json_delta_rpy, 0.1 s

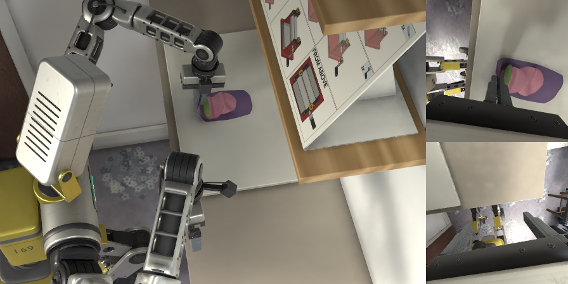R 309 -178 1061, 0 0 -100, 0 -100 0, 110. L 420 261 895, -15 1 -99, 99 -7 -15, 4. Base. Camera 245 -801 2274, 11 55 -83, 97 -23 -3

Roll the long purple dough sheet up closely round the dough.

{"left": {"position": {"x": 2.5, "y": -0.1, "z": 0.3}, "rotation": {"roll": 0.1, "pitch": 1.1, "yaw": 0.0}, "grip": 0.06}}
